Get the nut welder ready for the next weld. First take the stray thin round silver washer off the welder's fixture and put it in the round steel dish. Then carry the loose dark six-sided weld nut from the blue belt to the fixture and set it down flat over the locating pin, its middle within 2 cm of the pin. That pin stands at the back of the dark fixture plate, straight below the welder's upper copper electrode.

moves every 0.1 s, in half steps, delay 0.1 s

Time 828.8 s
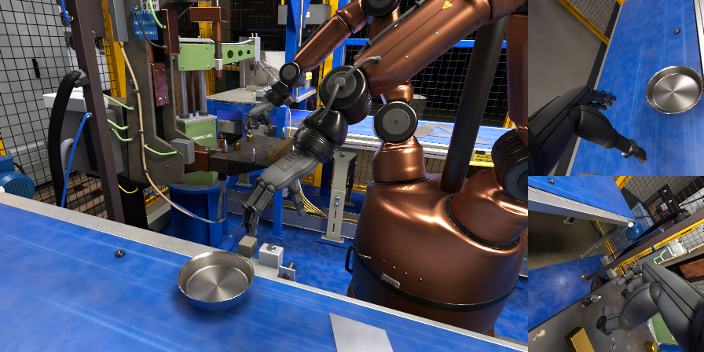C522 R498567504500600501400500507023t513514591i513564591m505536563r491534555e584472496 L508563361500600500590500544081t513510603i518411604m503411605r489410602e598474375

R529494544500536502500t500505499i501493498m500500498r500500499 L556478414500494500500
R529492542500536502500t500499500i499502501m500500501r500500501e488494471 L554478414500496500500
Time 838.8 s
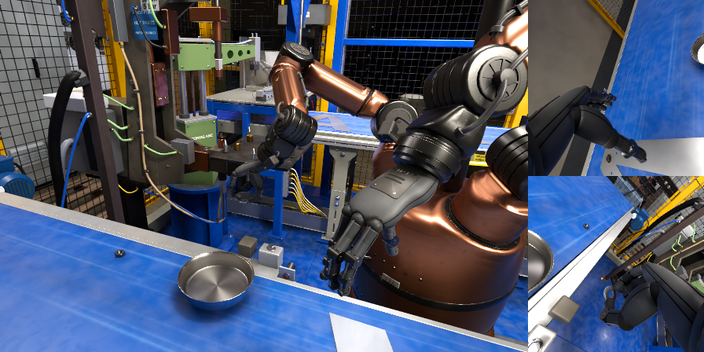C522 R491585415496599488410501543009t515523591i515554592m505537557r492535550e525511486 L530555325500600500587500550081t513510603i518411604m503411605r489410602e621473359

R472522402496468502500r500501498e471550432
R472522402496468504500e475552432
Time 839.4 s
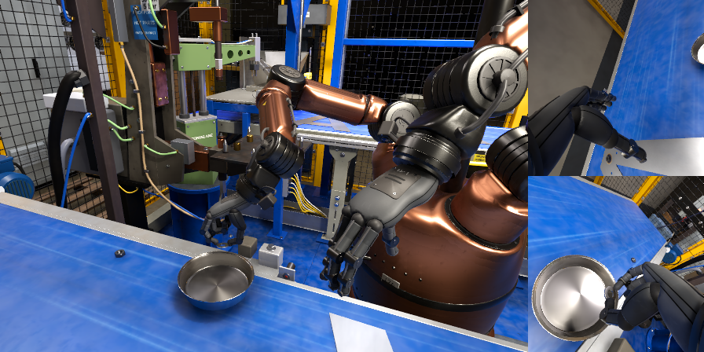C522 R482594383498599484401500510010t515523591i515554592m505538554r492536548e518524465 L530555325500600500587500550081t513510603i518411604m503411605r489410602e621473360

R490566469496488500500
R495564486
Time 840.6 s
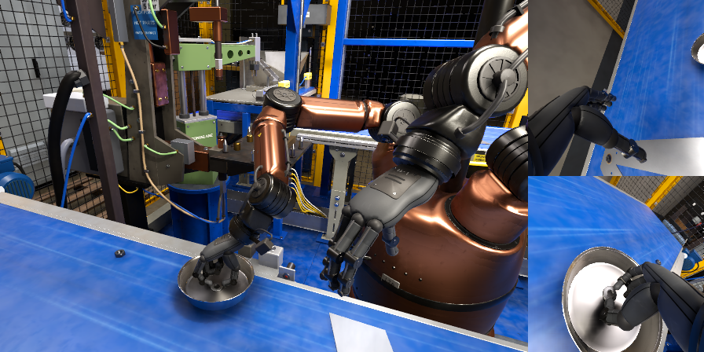C522 R480611376499598483400500503009t515523591i515554591m505537556r492535550e516537457 L530555325500600500587500550081t513510603i518411604m503411605r489410602e621473359

hold
hold
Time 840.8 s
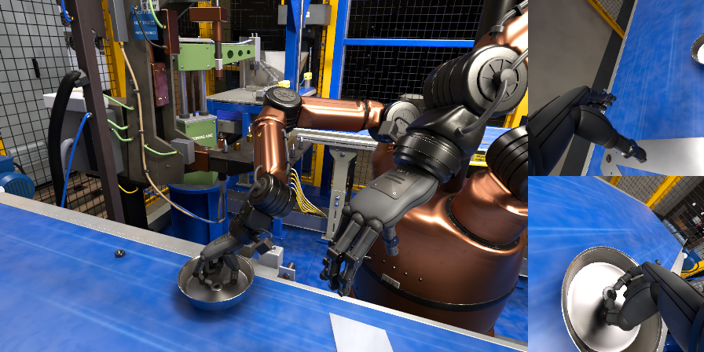C522 R480611377499598483400500503009t515523591i515554592m505537556r492535550e516537458 L530555325500600500587500550081t513510603i518411604m503411605r489410602e621473359

R502502500
hold
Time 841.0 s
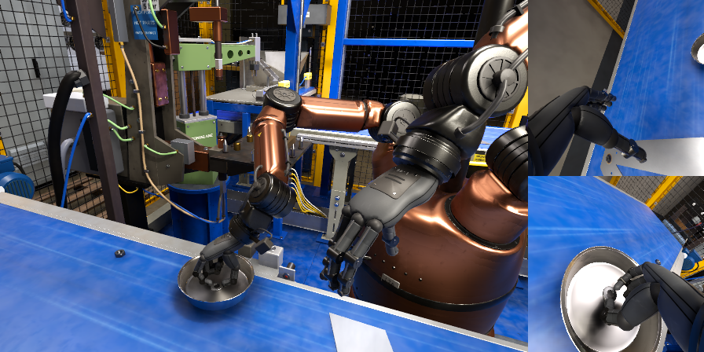C522 R480611377499598483400500503009t515523591i515554592m505537556r492535550e516537458 L530555325500600500587500550081t513510603i518411604m503411605r489410602e621473359

Rt500502499i500498499
Rt500500501i500499500
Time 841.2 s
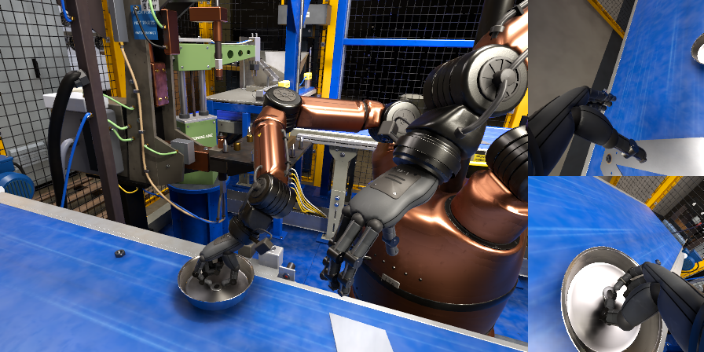C522 R479611377499598483400500503009t515523591i515554592m505537556r492535550e516537458 L530555325500600500587500550081t513510603i518411604m503411605r489410602e621473359

Rt500498500i500502500
Rt500495500i500505500
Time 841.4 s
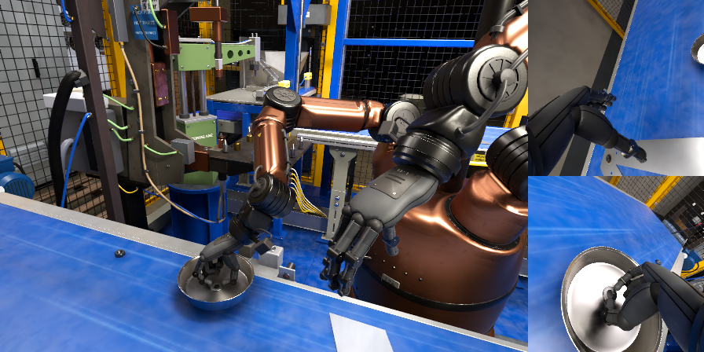C522 R479611377499598483400500503010t515523591i515554592m505537556r492535550e516537458 L530555325500600500587500550081t513510603i518411604m503411605r489410602e621473359

Rt499492499i499509500m500500502r500500501
R502500502t499495500m500500504r500499503
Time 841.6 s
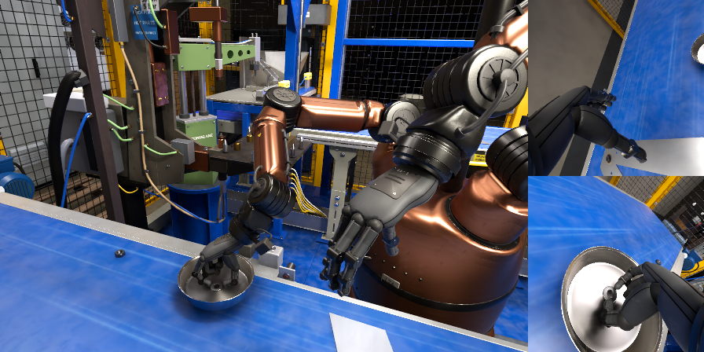C522 R480611377499598483400500503016t514518591i514559592m505536557r492535551e516537458 L530555325500600500587500550081t513510603i518411604m503411605r489410602e621473359

Rm500500504r500499504
Rm500500503
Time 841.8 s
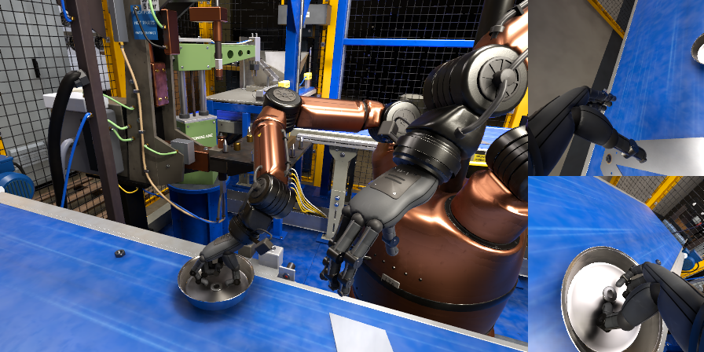C522 R479611377499598483400500503020t514516591i514562592m505536560r492534553e516537458 L530555325500600500587500550081t513510603i518411604m503411605r489410602e621473359

R502490502m500500502r500500502
R502470500
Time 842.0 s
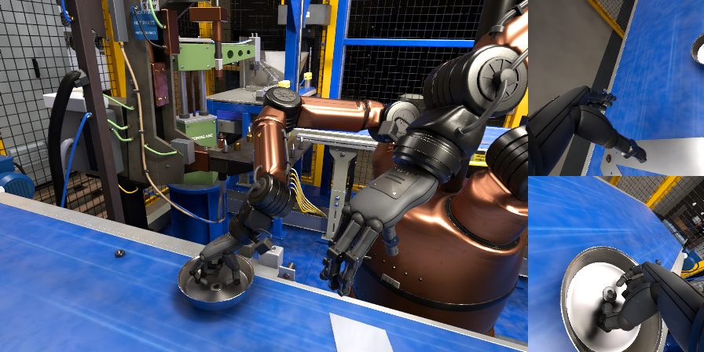C522 R479611377499598483400500504021t514516591i514563592m505536561r492534554e516537458 L530555325500600500587500550081t513510603i518411604m503411605r489410602e621473359

R500444502t500500499m500500501r500500501e502486500
R496420506e505472508
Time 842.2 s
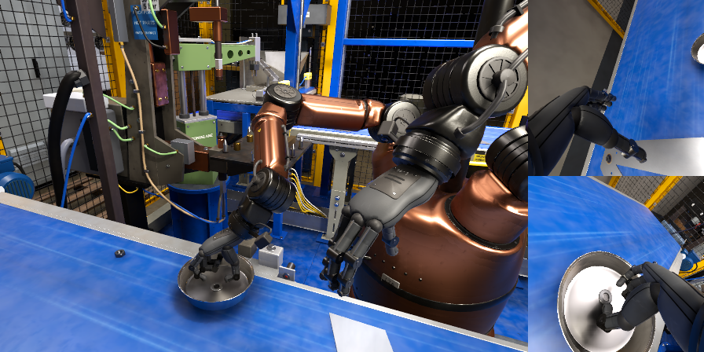C522 R479605377499598483400500503021t514516591i514563592m505536562r492534555e516534459 L530555325500600500587500550081t513510603i518411604m503411605r489410602e621473359

R474426522496506502500e503476516
R441456541488512503500e498496528
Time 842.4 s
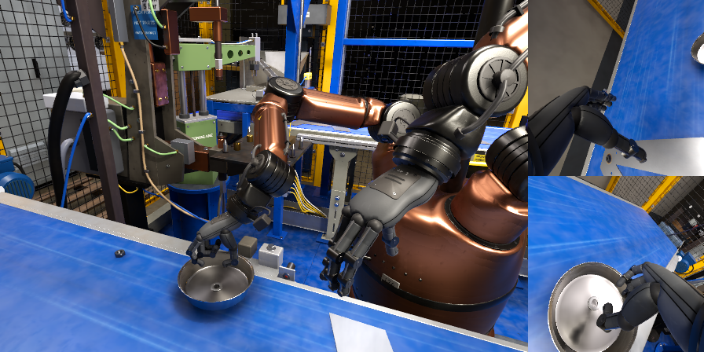C522 R478597377499598482400499504021t514516590i514563592m505536562r492534555e517531460 L530555325500600500587500550081t513510603i518411604m503411605r489410602e621473359

R418486552484516503500e495516535
R414502557484518503500e492532527
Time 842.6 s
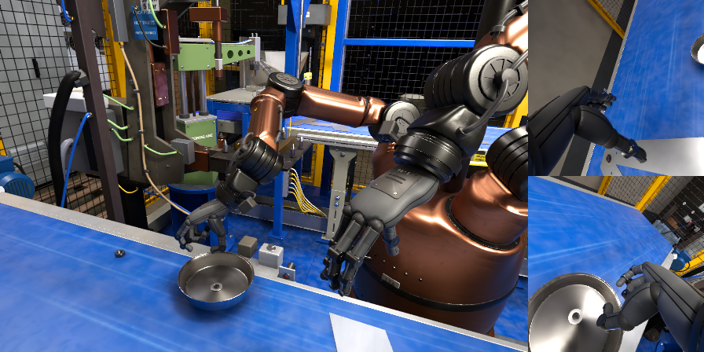C522 R470594382497597477400499509021t514516590i514563592m505536562r492534555e517529464 L530555325500600500587500550081t513510603i518411604m503411605r489410602e621473360

R416506555484520505500e491540519
R412506555484520505500
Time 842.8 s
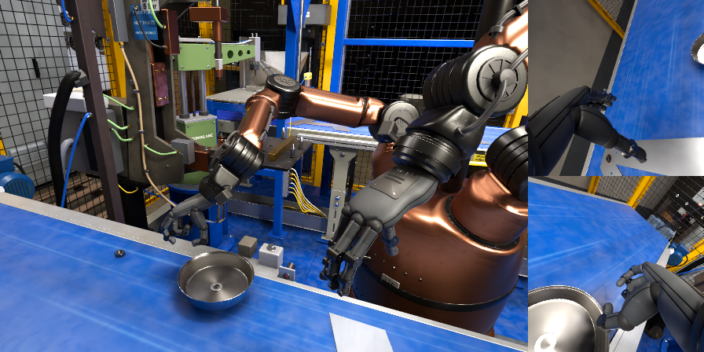C522 R460594388494596472401499516021t514516590i514563592m505536562r492534555e516530469 L530555325500600500587500550081t513510603i518411604m503411605r489410602e621473359

R410504555482518505500
R412504555482518505500
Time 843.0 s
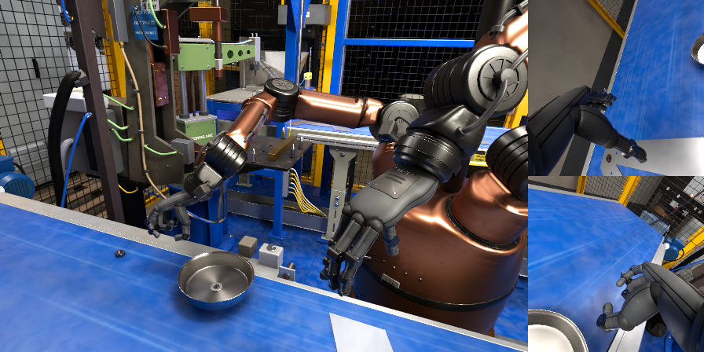C522 R450595393490594467403498524021t514516590i514563592m505536562r492534555e516533472 L530555325500600500587500550081t513510603i518411604m503411605r489410602e621473359

R416504555484518505500
R418506558484518503500
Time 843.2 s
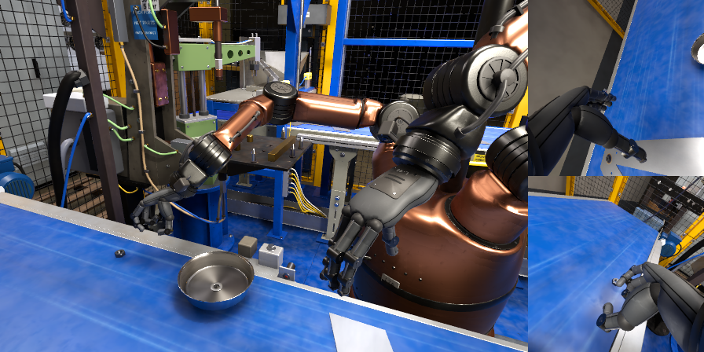C522 R437595400485591461405498532021t514516590i514563592m505536562r492534555e515537474 L530555325500600500587500550081t513510603i518411604m503411605r489410602e621473359

R426516554486516503500
R443532540488512505500
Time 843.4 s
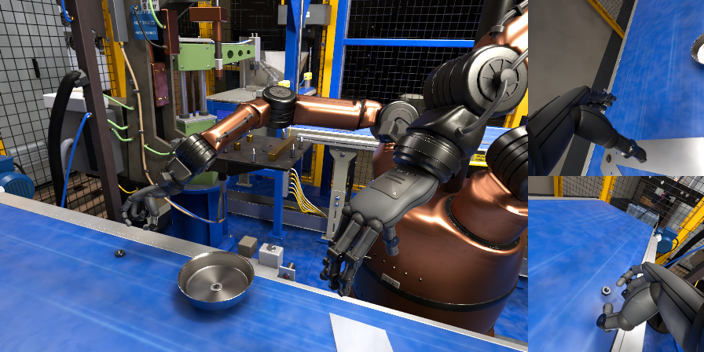C522 R428597406482588457407500538021t514516590i514563592m505536562r492534555e515540474 L530555325500600500587500550081t513510603i518411604m503411605r489410602e621473359

R466538523492508503500
R487536511
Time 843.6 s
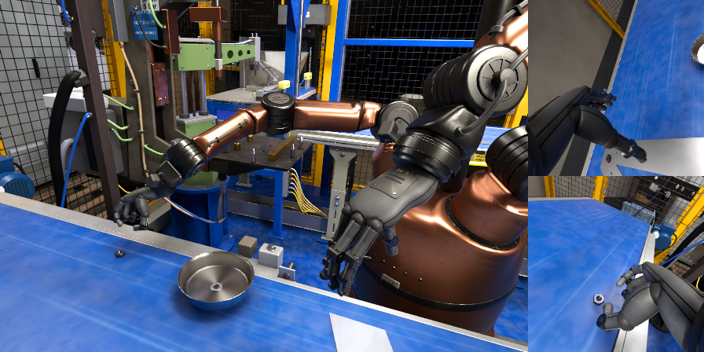C522 R423601409480587455409500541021t514516590i514563592m505536562r492534555e515544472 L530555325500600500587500550081t513510603i518411604m503411605r489410602e621473359

R500524504e498542468
R504510502
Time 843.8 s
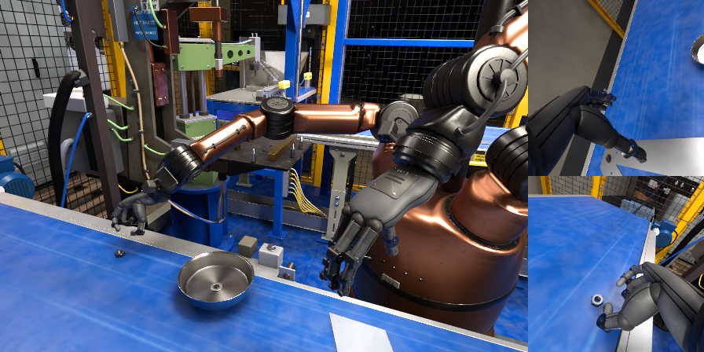C522 R422604409480587455409500541021t514516590i514563592m505536562r492534555e514547472 L530555325500600500587500550081t513510603i518411604m503411605r489410602e621473359

hold
hold
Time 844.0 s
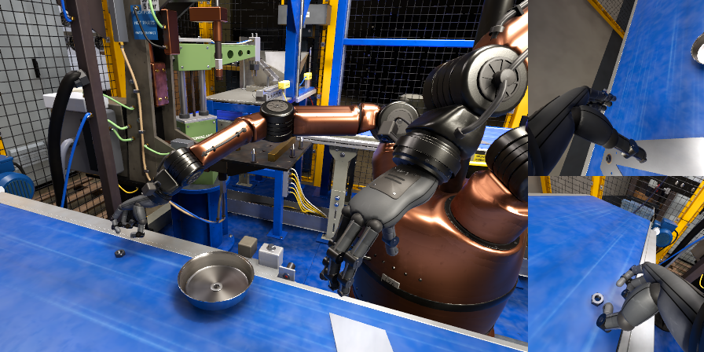C522 R422604409480587455409500541021t514516590i514563592m505536562r492534555e514547471 L530555325500600500587500550081t513510603i518411604m503411605r489410602e621473359

hold
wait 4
R499510486t500502500i500498499
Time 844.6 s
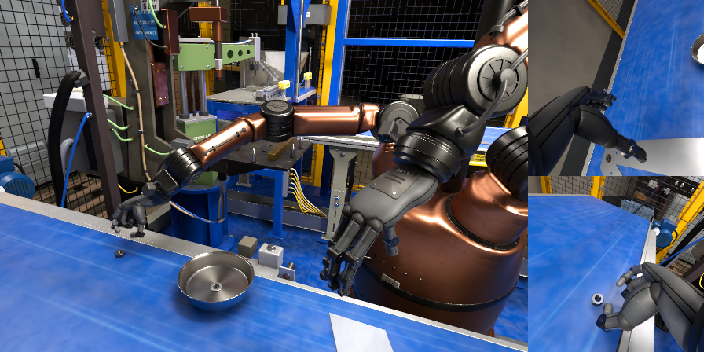C522 R422604409480587455409500541021t514516590i514563592m505536562r492534555e514547471 L530555325500600500587500550081t513510603i518411604m503411605r489410602e621473359

R492524475t500505499i500495498m500500499r500500499
R498540478t500502500i500498500m500501500r500501500
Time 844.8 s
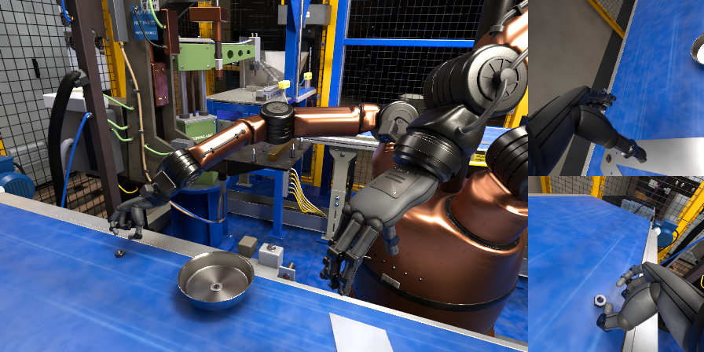C522 R421606407480587455409501541019t514517590i514562591m505536562r492534555e514548469 L530555325500600500587500550081t513510603i518411604m503411605r489410602e621473359

R503544492t500504499i500496499m500500498r500500498
R506536500t500499501i500501501m500500501r500500501
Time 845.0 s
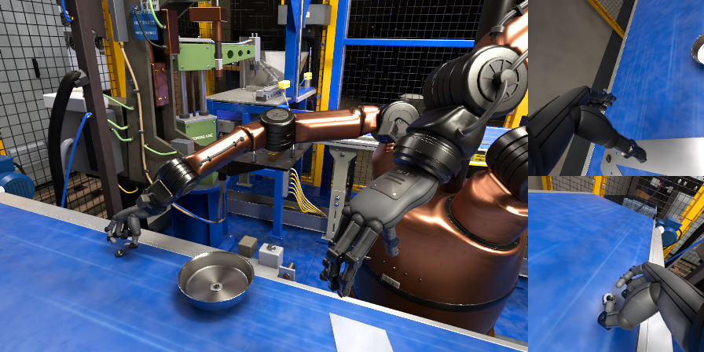C522 R420612405480587455409501541015t514520590i514559591m505537561r492534555e515553463 L530555325500600500587500550081t513510603i518411604m503411605r489410602e621473359

R508524499
R510512501r500500501
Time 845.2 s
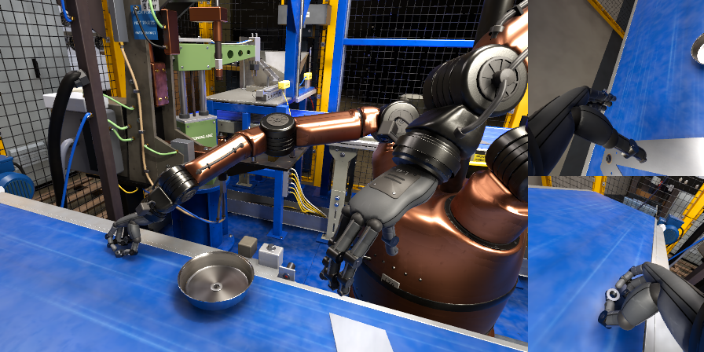C522 R419615404480587455409500541016t514519590i514560591m505536562r492534555e515555461 L530555325500600500587500550081t513510603i518411604m503411605r489410602e621473360

hold
Rt500499500
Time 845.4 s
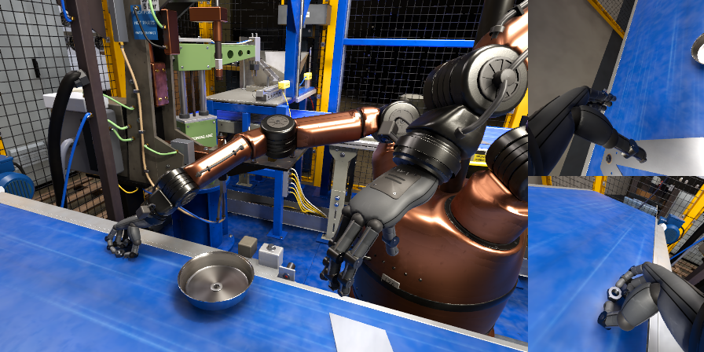C522 R419615404480587455409500541017t514519590i514560591m505537563r492534555e515555461 L530555325500600500587500550081t513510603i518411604m503411605r489410602e621473359

hold
Rt500504500i500496500
R510498505
Rt500504500i500495500
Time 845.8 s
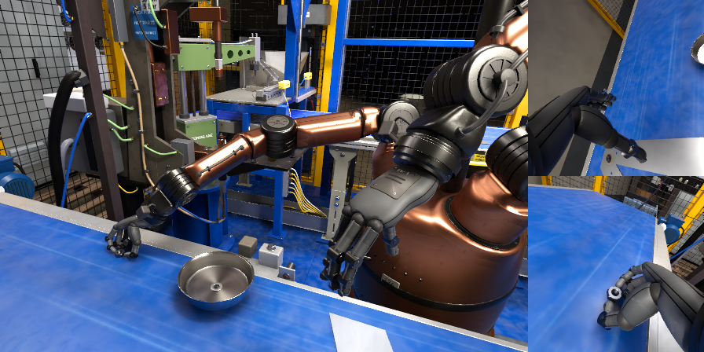C522 R419615404480587455409500541014t514520590i514558591m505537563r492534555e515555461 L530555325500600500587500550081t513510603i518411604m503411605r489410602e621473359

Rt500503500i501495500
Ri501495500
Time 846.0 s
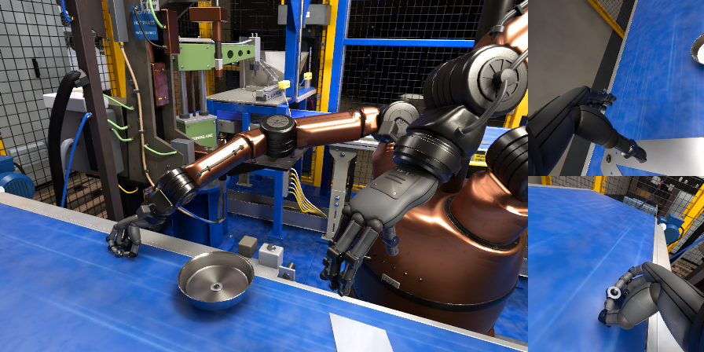C522 R419615405480587455409500541012t515522590i514556591m505537563r492534555e515555462 L530555325500600500587500550081t513510603i518411604m503411605r489410602e621473359

Rt500501500i500499500
Rt500500499i500499499m500500499
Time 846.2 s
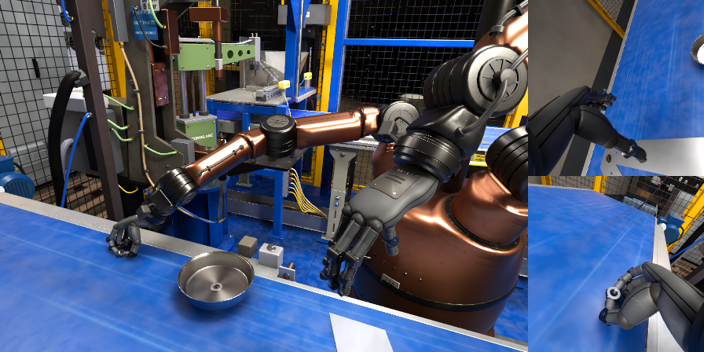C522 R419615405480587455409500541009t515523591i515554592m505537563r492534555e515555462 L530555325500600500587500550081t513510603i518411604m503411605r489410602e621473360

R508496501t500503498i500496498m500500498r500500498
Rt500505498i501494497m500500497
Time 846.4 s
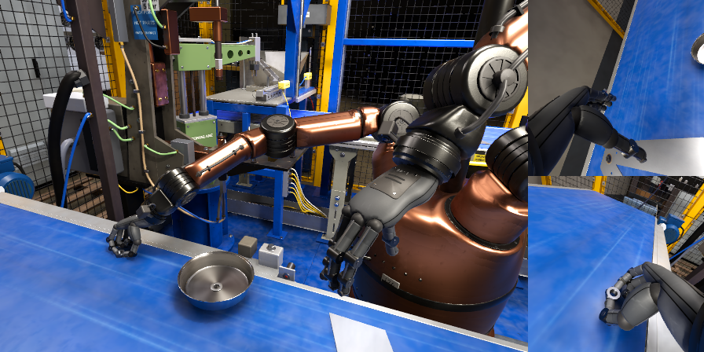C522 R419615405480587455409500541010t514523591i515554592m505537562r492534555e515555462 L530555325500600500587500550081t513510603i518411604m503411605r489410602e621473360

R510490501t500502499i500497499m500500497r500500497
R510480503t500502500m500500497
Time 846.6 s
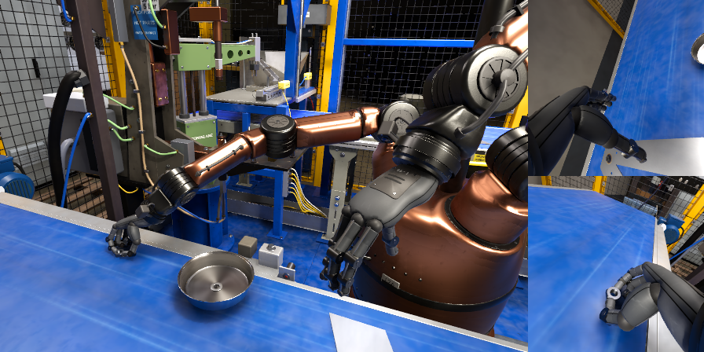C522 R419615404480587455409500541009t514524590i515553591m505537560r492534554e515555461 L530555325500600500587500550081t513510603i518411604m503411605r489410602e621473360

R510472503m500500497r500500498
R510466503r500500498
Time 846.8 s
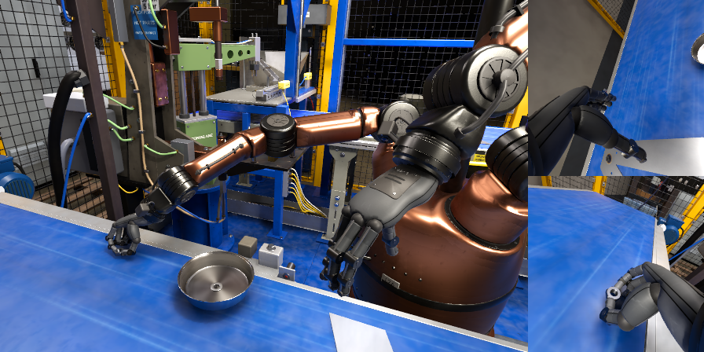C522 R419612404480587455409500541009t515524590i515553591m505537558r492534552e515553462 L530555325500600500587500550081t513510603i518411604m503411605r489410602e621473360

R510460501r500501498
R508454503
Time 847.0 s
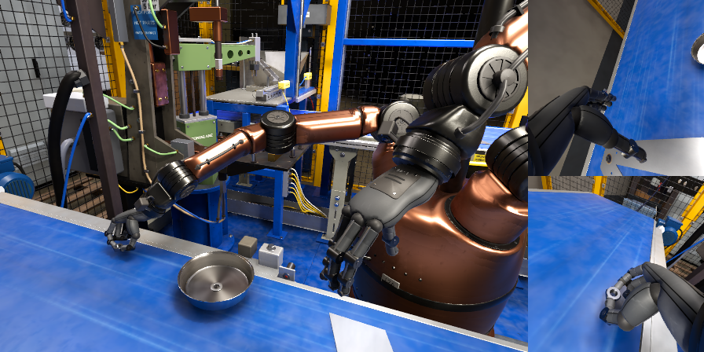C522 R419610404480587455409500541009t514524591i515553591m505537557r492534551e515552463 L530555325500600500587500550081t513510603i518411604m503411605r489410602e621473359

R510456501
R508464503
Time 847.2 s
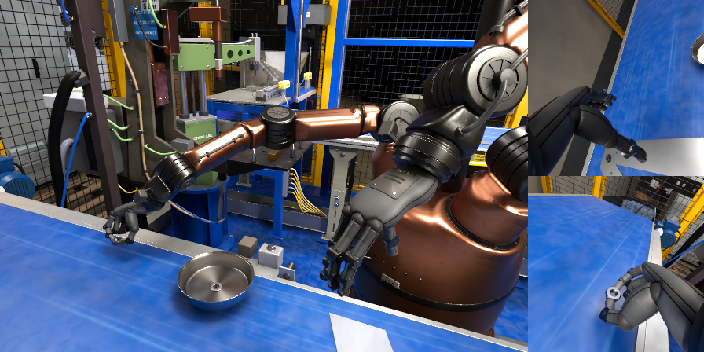C522 R419603404480587455409500541009t514524591i515553591m505537557r492535550e515548464 L530555325500600500587500550081t513510603i518411604m503411605r489410602e621473359

R508478503
hold
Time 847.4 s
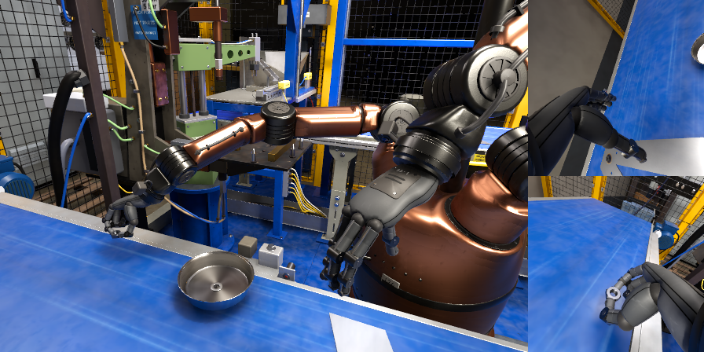C522 R419601404480587455409500541009t514524591i515553591m505537557r492535550e515547464 L530555325500600500587500550081t513510603i518411604m503411605r489410602e621473359

hold
hold
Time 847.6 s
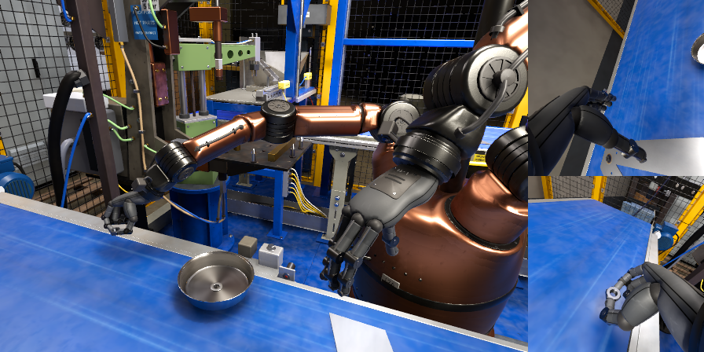C522 R419600404480587455409500541009t514524591i515553591m505537557r492535550e515546464 L530555325500600500587500550081t513510603i518411604m503411605r489410602e621473360

hold
R509480509e501512486
R512462521500502502500e500500504
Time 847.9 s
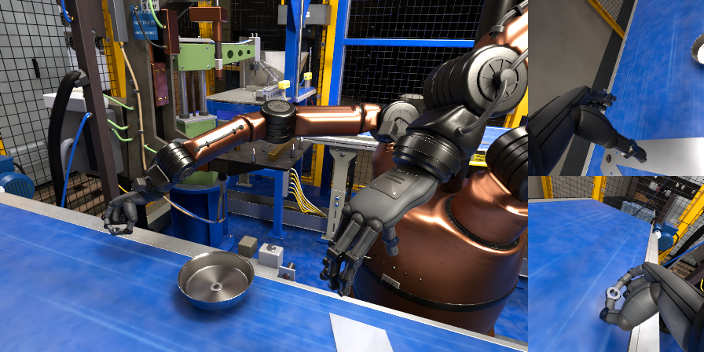C522 R419600405480587455409500541009t514524591i515553591m505537557r492535550e515546464 L530555325500600500587500550081t513510603i518411604m503411605r489410602e621473360

R520458551500506500500
R530464578500510500500
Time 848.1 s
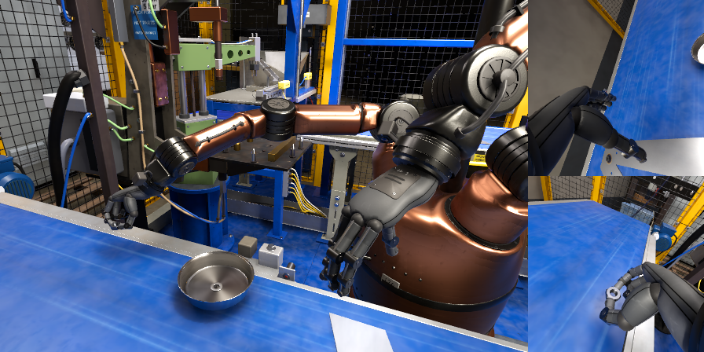C522 R420595408479587455409500542009t514524591i515553591m505537557r492535550e515542471 L530555325500600500587500550081t513510603i518411604m503411605r489410602e621473359

R533470596498510500500
R536474604500510500500t501503499i501496499m500501499r500500499
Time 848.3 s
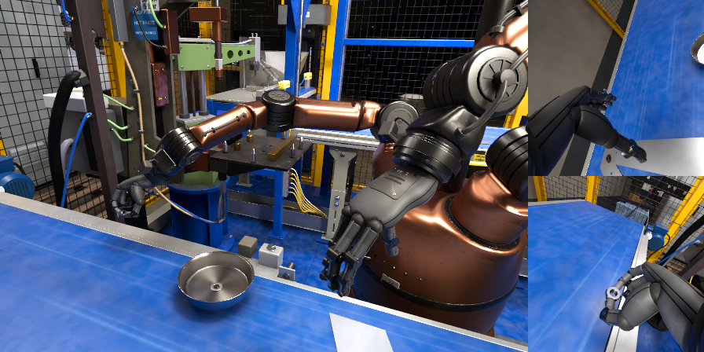C522 R423591417477587456411500546009t514524591i515553591m505537557r492535550e516537482 L530555325500600500587500550081t513510603i518411604m503411605r489410602e621473359

R534474606500510500500t501504498i501495498m500501498e520478573
R534474604500510500500r500501498e523482566
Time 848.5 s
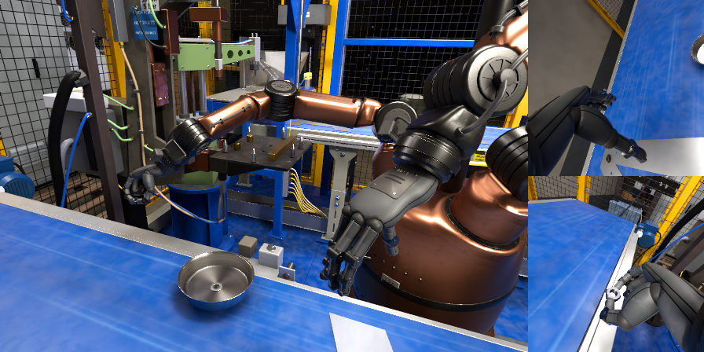C522 R425589426476587457413500548009t515524591i515553591m505537556r492535550e518534487 L530555325500600500587500550081t513510603i518411604m503411605r489410602e621473359

R534478602500512500500t500505498i501494498m500500498e524484558
R534478600500512500500t500504498i501495498m500500498r500501498
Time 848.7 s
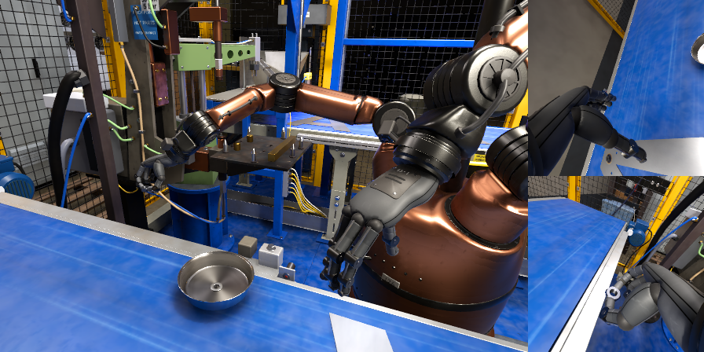C522 R428586437474587458414499552009t515524590i515553591m505538555r492535549e521530497 L530555325500600500587500550081t513510603i518411604m503411605r489410602e621473359

R532476600500510500500
R532476602500510498500t499502499i500497499r499500500
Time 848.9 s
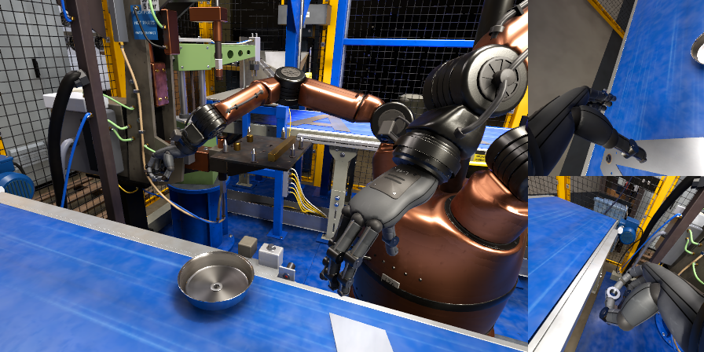C522 R431584448472587459417499556009t515524590i515553592m505538554r492536548e526527505 L530555325500600500587500550081t513510603i518411604m503411605r489410602e621473359

R534476604500512498500m500500501r500499501
R534476608500512500500m500500502r500499502
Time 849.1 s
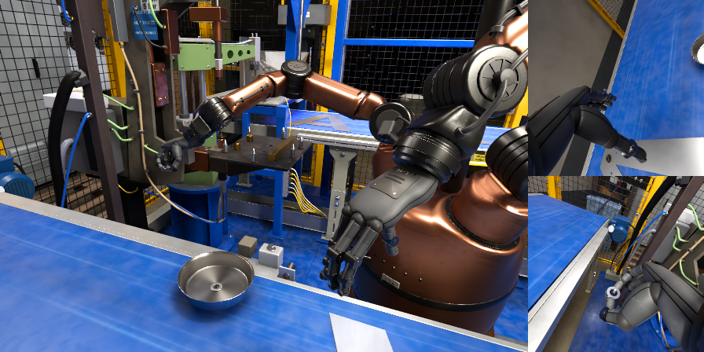C522 R434581459470587460419500559009t515524590i515553592m505538553r491536547e531522511 L530555325500600500587500550081t513510603i518411604m503411605r489410602e621473359

R532478606500510500500e539486539
R532480604500510500500e537492535
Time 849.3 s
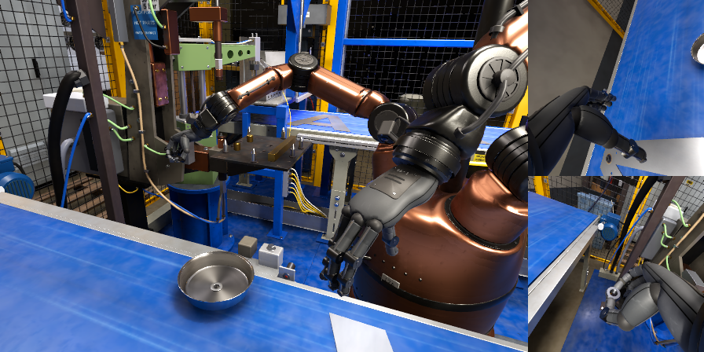C522 R438578471469587462422500563009t514524590i515553592m505538554r491535548e537518517 L530555325500600500587500550081t513510603i518411604m503411605r489410602e621473359

R534486604500512500500
R534488604500512500500
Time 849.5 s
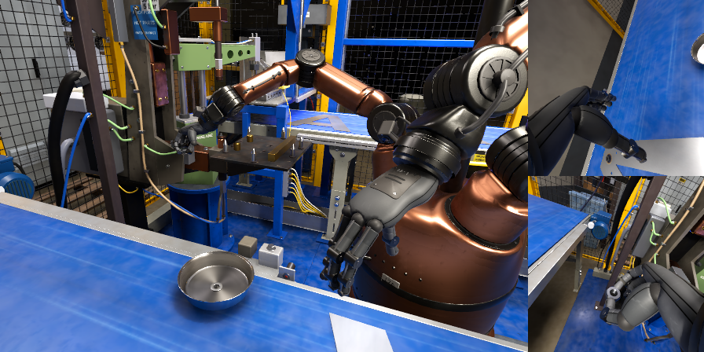C522 R442576485467587463425499566009t514524590i515553592m505538555r491535549e546513524 L530555325500600500587500550081t513510603i518411604m503411605r489410602e621473359

R534490602500512500500
R532490604500512500500
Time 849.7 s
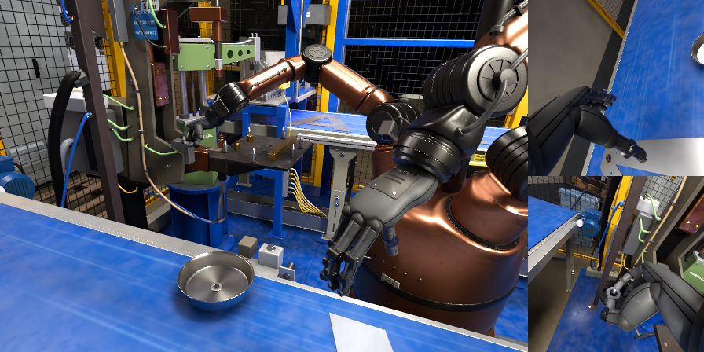C522 R444575493466587464427500569009t514524590i515553592m505538555r491535549e549512525 L530555325500600500587500550081t513510603i518411604m503411605r489410602e621473359

R534490606500510500500
R536490608500510500500e530504522
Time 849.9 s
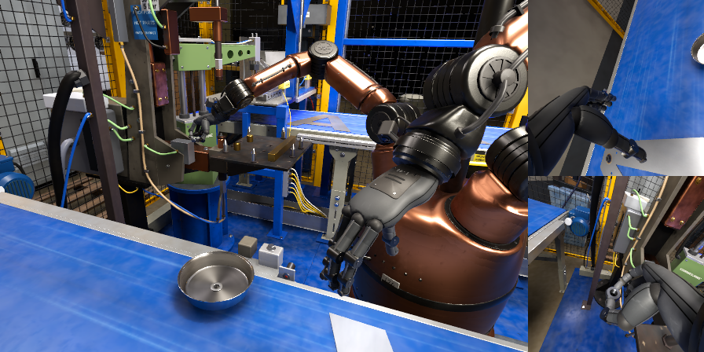C522 R447573505464587466431500572009t514524590i515553592m505538555r491535549e554509528 L530555325500600500587500550081t513510603i518411604m503411605r489410602e621473359

R534496608500512500500
R532504606500512500500
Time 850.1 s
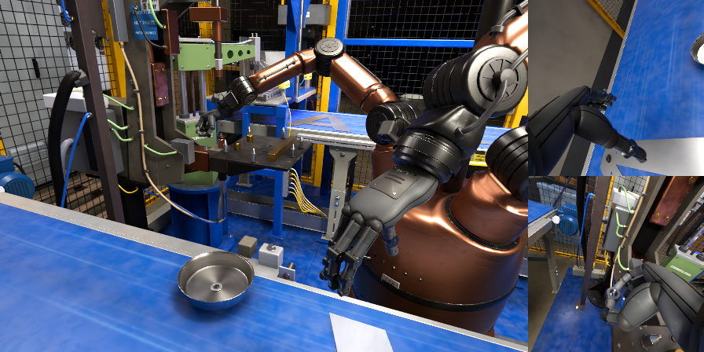C522 R451572519463587468434500575009t514524590i515553592m505538555r491535549e562508532 L530555325500600500587500550081t513510603i518411604m503411605r489410602e621473359

R532504606500512500500
R534502606500512502500
